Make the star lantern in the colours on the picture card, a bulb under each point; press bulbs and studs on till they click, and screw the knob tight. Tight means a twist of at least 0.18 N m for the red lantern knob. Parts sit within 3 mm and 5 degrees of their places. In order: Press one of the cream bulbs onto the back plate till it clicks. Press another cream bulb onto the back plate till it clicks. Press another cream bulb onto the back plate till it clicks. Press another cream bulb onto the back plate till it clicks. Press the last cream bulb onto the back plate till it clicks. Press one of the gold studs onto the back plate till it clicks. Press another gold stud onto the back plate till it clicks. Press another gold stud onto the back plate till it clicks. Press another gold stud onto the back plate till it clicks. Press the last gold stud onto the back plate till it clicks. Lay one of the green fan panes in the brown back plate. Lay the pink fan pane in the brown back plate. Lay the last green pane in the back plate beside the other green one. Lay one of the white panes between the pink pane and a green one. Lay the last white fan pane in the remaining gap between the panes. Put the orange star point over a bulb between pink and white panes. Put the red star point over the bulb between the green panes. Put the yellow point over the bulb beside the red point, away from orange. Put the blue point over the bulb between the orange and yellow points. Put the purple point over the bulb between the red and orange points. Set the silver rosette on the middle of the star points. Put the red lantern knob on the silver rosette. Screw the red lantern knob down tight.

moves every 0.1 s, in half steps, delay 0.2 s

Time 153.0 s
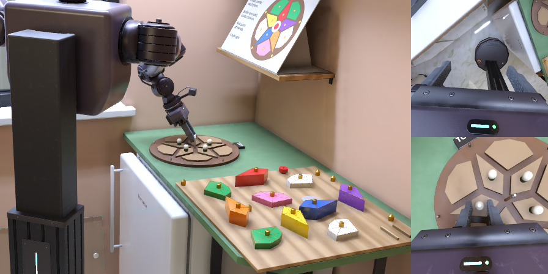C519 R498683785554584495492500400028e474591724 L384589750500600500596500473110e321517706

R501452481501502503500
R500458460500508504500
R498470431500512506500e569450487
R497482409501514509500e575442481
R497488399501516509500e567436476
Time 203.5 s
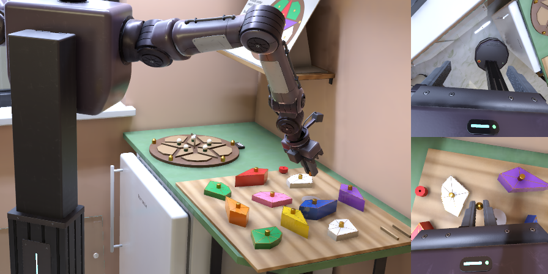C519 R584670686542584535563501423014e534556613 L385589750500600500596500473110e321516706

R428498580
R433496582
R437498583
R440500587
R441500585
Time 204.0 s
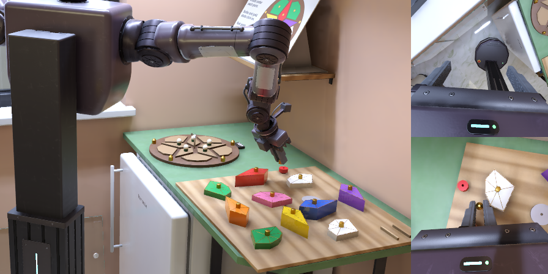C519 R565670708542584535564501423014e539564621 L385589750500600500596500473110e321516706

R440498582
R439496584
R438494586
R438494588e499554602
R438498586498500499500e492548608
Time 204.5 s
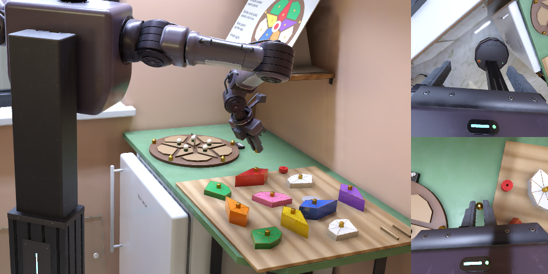C519 R548671733542584535564501423014e545580640 L385589750500600500596500473110e321516706

R438498588
R436500587
R436498587e465530606
R438496588e457522604
R436494587e451518599
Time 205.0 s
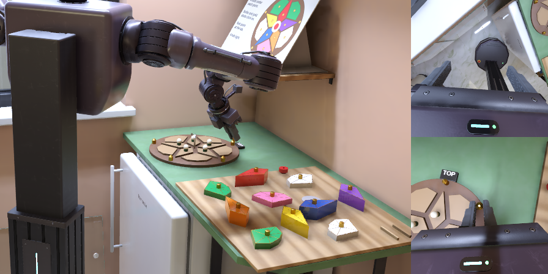C519 R531671758542584535564500423014e542593668 L385589750500600500596500473110e321516706

R435496585
R436500581
R439502580
R440498582
R440494582
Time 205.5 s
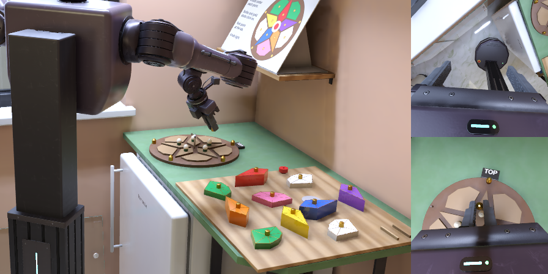C519 R514671782542584534563500423014e527598695 L384589750500600500596500473110e321516706

R444500582
R450510577
R461524558
R474534535
R488536515
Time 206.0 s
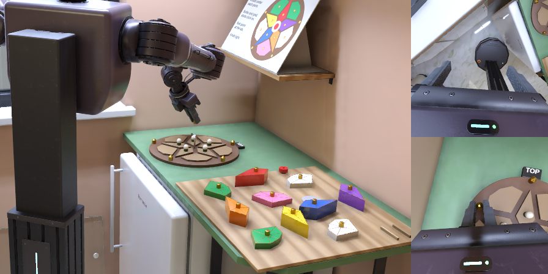C519 R498672805542584534563500423014e505598714 L384589750500600500596500473110e321516706

R499530502
R504518495
hold
hold
hold
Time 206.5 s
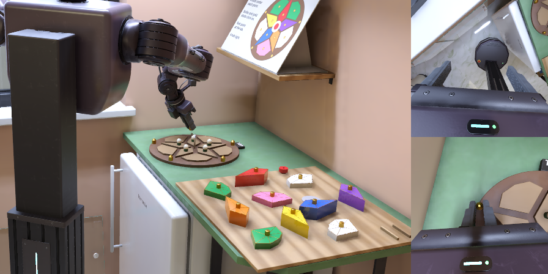C519 R496680809542584535564500423014e497600717 L384589750500600500596500473110e321516706

hold
hold
R504498495
R506500496
R504500495
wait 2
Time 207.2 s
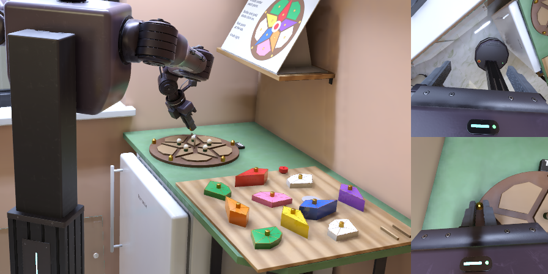C519 R496680809542584535564500423014e497600716 L384589750500600500596500473110e321516706

hold
R500502496
R500506494
R500506494
R501504496
R501504496
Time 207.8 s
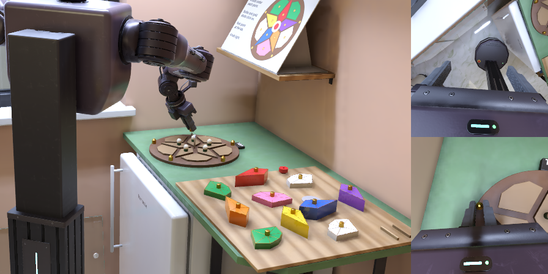C519 R496681808542584535564500423014e497600716 L384589750500600500596500473110e321516706

R501506496
R501508496
R500510496
R500510496
R500510494
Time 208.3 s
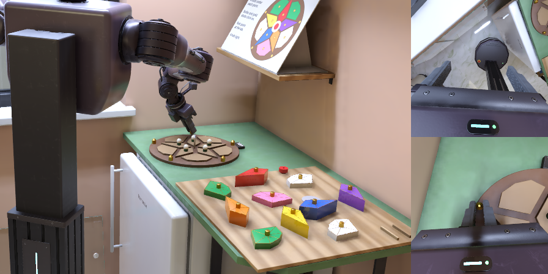C519 R496683808542584535563500423014e497601716 L384589750500600500596500473110e321516706

hold
R501498496500500500500
hold
hold
hold
hold
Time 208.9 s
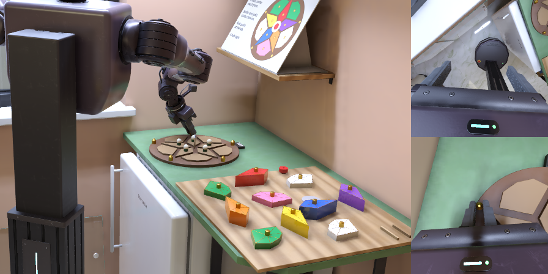C519 R496685808542584535564500423014e496602716 L384589750500600500596500473110e321517706

hold
R500498494500500500515
R500498494500500500513
hold
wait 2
R501484498
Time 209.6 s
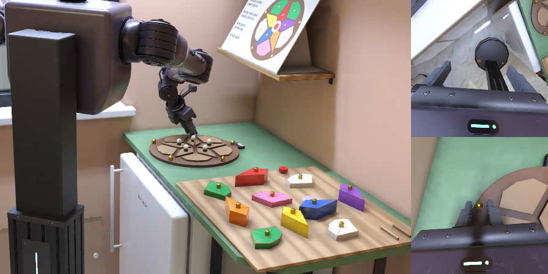C519 R496685808542584535564500423027e496602716 L384589750500600500596500473110e321516706

R501466498
R504452495500502500500
R504448489499504502500
R506454462496510505500
R510464427495518507504
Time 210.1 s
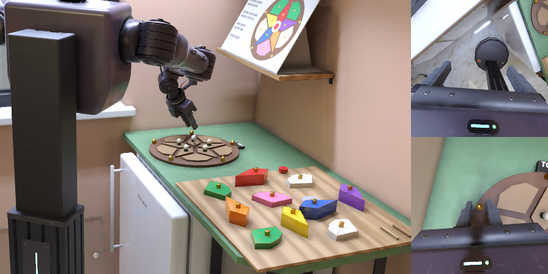C519 R497677808542584535563500422027e499600716 L384589750500600500596500473110e321516706

R513476419495522507500
R513486430495522507500e522502487
R510492440495520507500e521464501
R511494436495520507500e530426507
R517496414494526511497e536412501
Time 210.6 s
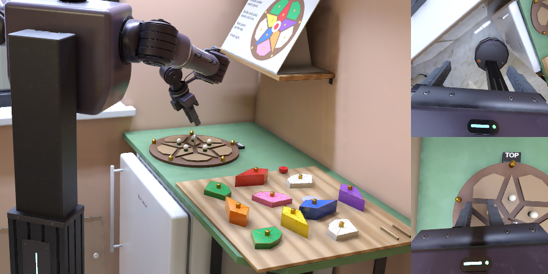C519 R499670791542587525549501413031e508600711 L384589750500600500596500473110e321517706

R520500394491532512500e544426484
R522502389493534512500e544450474
R519506390494534515507e545462465
R517506391494532515500e544460461
R514504392495532513500e543460458
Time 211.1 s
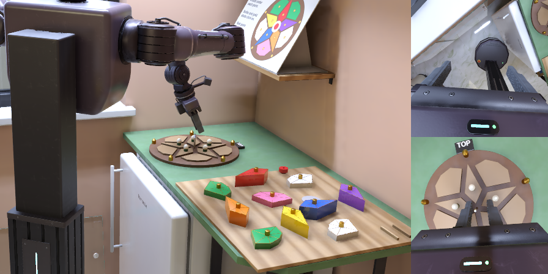C519 R503669766538592511524501403028e520581708 L384589750500600500596500473110e321517706

R516502395497532514500e541458451 Le504498506
R517502396499532515500e539456446
R516502395499532515500e541460434
R512500393499532515500e543484424
R511500395501532513500e543504412
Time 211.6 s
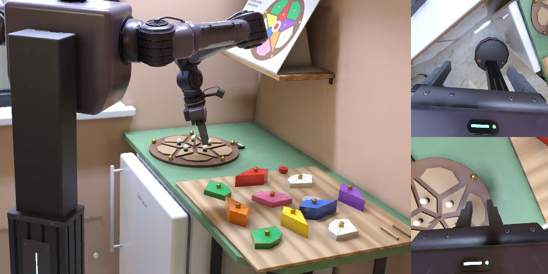C519 R508670737527596499494501400028e533569694 L384589750500600500596500473110e321517706

R515502397502530511500
R517504397502530511500
R516504399504530512500
R513502400504530512500
R511498402504530512500
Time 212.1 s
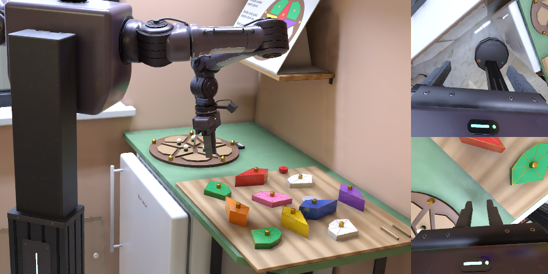C519 R512671709514599495465501406028e545569666 L384589750500600500596500473110e321517706

R512498404505530510500
R515502407505528510500e459522351
R515516418505524508500e450506377
R513528437504520506500
R505530468
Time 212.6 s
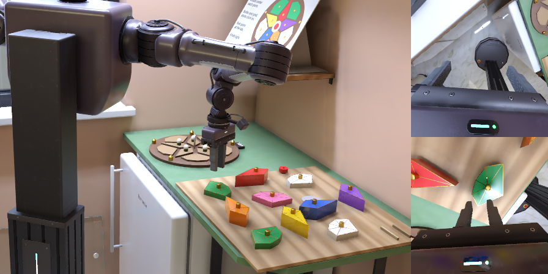C519 R517672683502600498440500420028e541578623 L385589750500600500596500473110e321516706

R500524489500504500500
R499514497
hold
hold
hold
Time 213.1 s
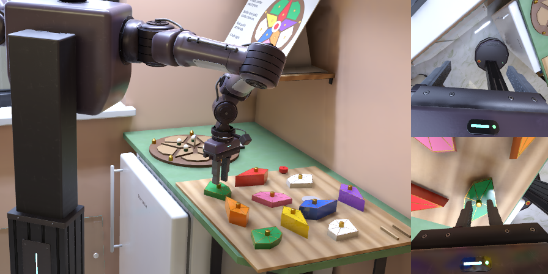C519 R518678676500600500434499425028e535577612 L385589751500600500596500473110e322516707

hold
hold
R497498503
R495498502
R496498500
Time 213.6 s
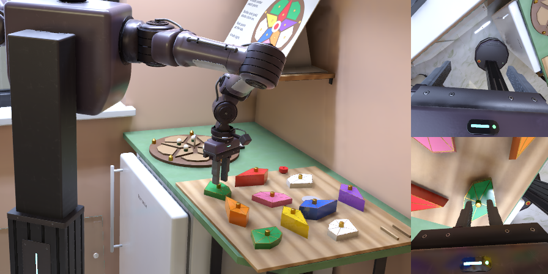C519 R518678676500600500434500425028e535577612 L385589750500600500596500473110e321516706

hold
hold
R498500499
R497506501
R497512503
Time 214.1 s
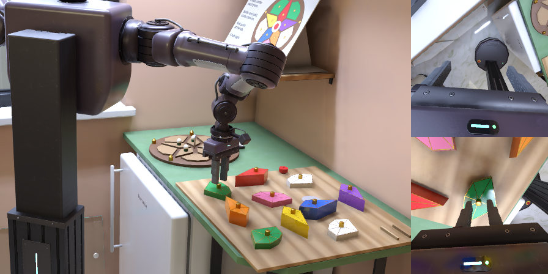C519 R518678677500600500434500425028e536577612 L385589750500600500596500473110e321516706

R496514500
R496512499
R498510499
R499508497500500500472
R499506497
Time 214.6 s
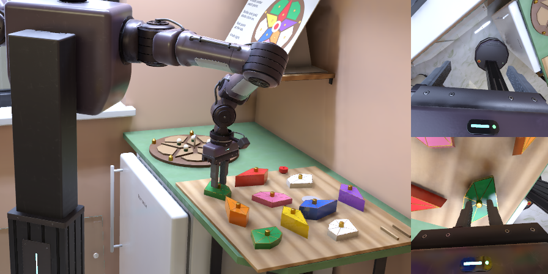C519 R517681677500600500434500425028e537577615 L385589750500600500596500473110e321516707

R500504500
R500502500
hold
hold
hold
hold
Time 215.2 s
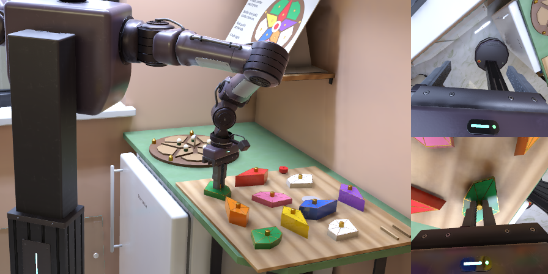C519 R517683677500600500434499425011e538577616 L384589750500600500596500473110e321516707

R499480497
R499458497
R498442506
R499436521
R498448552
R494462585
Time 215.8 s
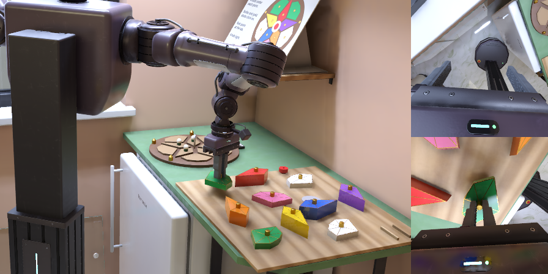C519 R518673679500600500434500425011e536577613 L385589750500600500596500473110e321516706

R491480603
R491492610
R493498606
R495500600503500499500
R494498598
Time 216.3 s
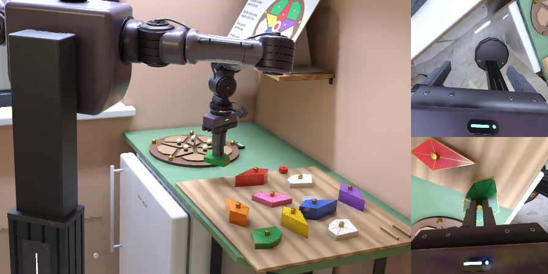C519 R516666705500600499434499425011e545575638 L385589751500600500596500473110e322516707

R491498599
R490502601e485494603
R489504605e479492603
R490502607e469496601
R492500608e459502598
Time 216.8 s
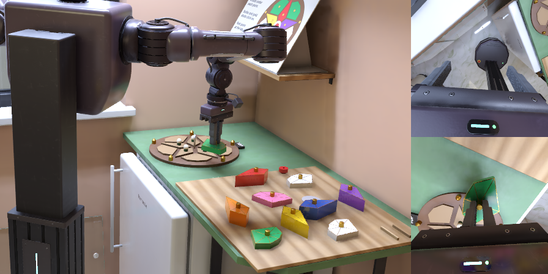C519 R515667733500600500434500425011e544574668 L385589750500600500596500473110e321516706

R493500604e455504592
R494502602e447504591
R498498604e436496592
R499492602e426494590
R497490601503498499500
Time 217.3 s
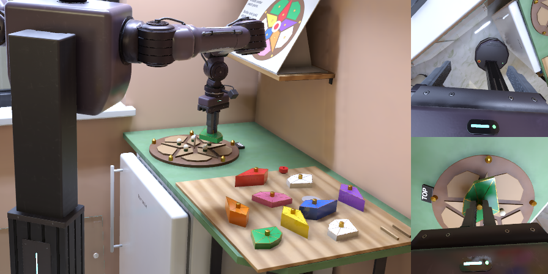C519 R513668763500600500434499425011e533574694 L384589750500600500596500473110e321517706

R495494594500496500500
R496496573500490500500
R499496555501486498500
R501496537503476499500e408524541
R498492516504458500500
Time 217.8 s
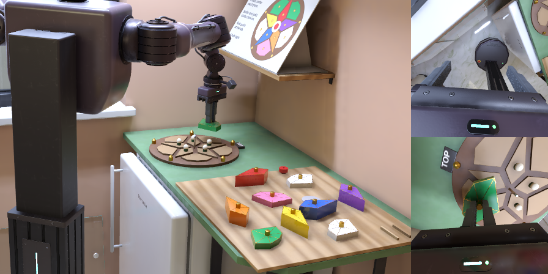C519 R512667789499600499439499421011e508576716 L384589751500600500596500473110e321516706

R503494499503448499500
R505500493500446500500
R503504492500450500500
R500506494500464500500
R500518494500478500500
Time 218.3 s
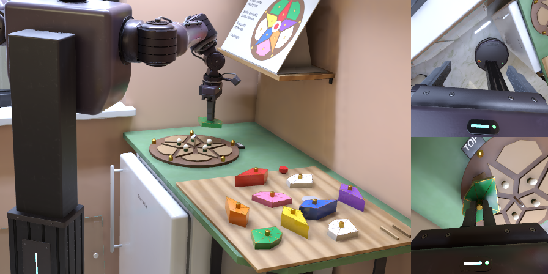C519 R512667793500600500478500403011e497577721 L384589750500600500596500473110e321517706

R496536494500488500500
R494546493
R498540495
R500526496
R500510494
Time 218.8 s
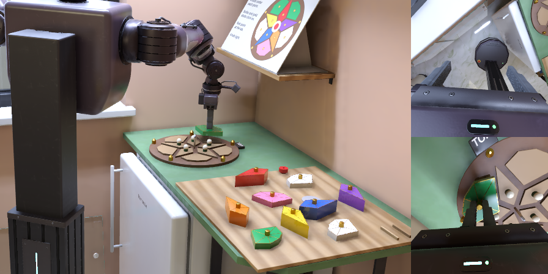C519 R511675793500600499493499400011e494582722 L384589750500600500596500473110e321517706

hold
hold
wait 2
R501504492
R503510491
R503508491501498498500
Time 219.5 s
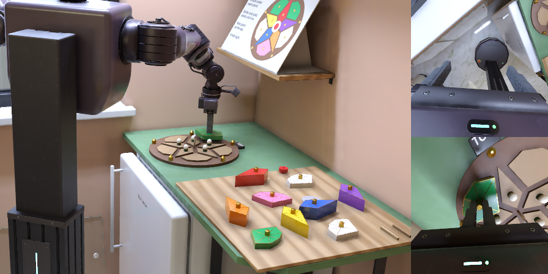C519 R512678794500600500493500400011e492585722 L384589750500600500596500473110e321517706

hold
R501502492
R499506491
R499508491
R501506492
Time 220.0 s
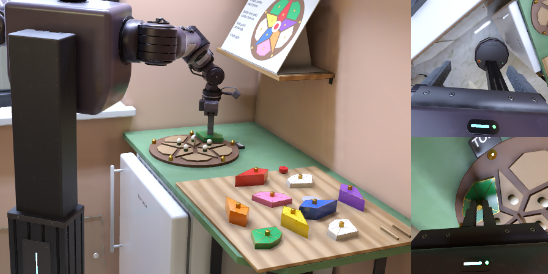C519 R513680793500600500494500400011e492587722 L384589750500600500596500473110e321517706

R500504494
R498502493
hold
hold
hold
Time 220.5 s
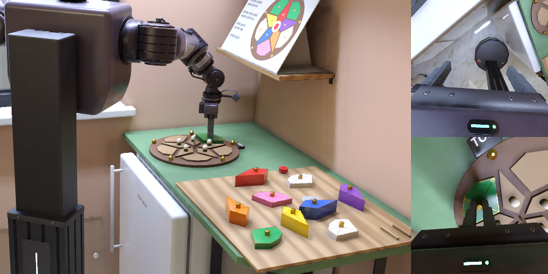C519 R512682793500600500494500400011e491588722 L384589750500600500596500473110e321517706

R500500494500500500514
R500500494500500500513
hold
hold
hold
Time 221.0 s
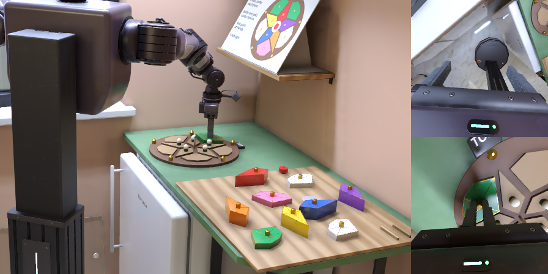C519 R512682793500600500494500400011e491589722 L384589750500600500596500473110e321517706

hold
R498488493
R498470493
R501462479500502500500e541456494
R498464459e578444480
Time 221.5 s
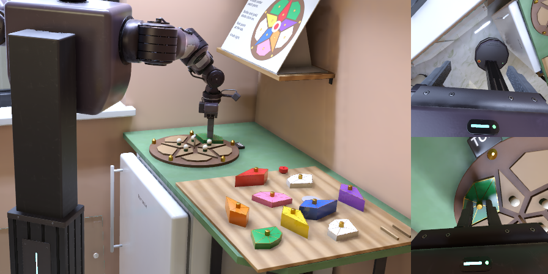C519 R512681793500600500494500400024e491588722 L384589750500600500596500473110e321517706

R495464449e585454467
R492474435500502500500e584466457
R486490418500502500504e584472446
R484498422499502502500
R489500436
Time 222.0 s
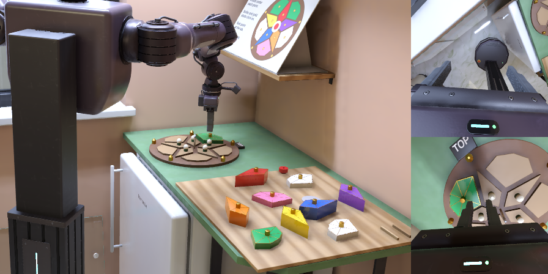C519 R512673781501600500492500400024e512575714 L384589750500600500596500473110e321517706

R496500435
R503502418500502500500
R513500402500504500500
R524496396
R532498397499502502500
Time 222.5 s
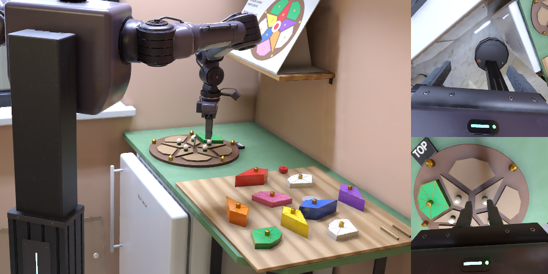C519 R511673760501600500490500400028e529571698 L384589751500600500596500473110e321517706

R535500400499504502500
R538498403e531496416
R544494403498504499500
R546496406
R543502407499502502500
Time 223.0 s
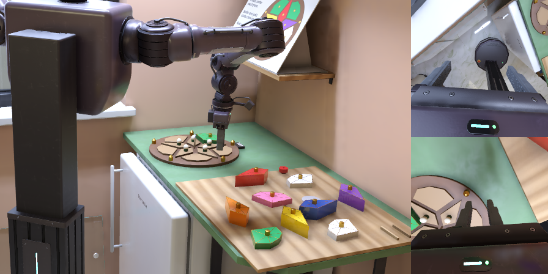C519 R521672733500600501487501401028e543570673 L385589750500600500596500473110e321517706

R545502408500504500500
R547502407
R548500405498504499500
R548498405
R547498407500502500500
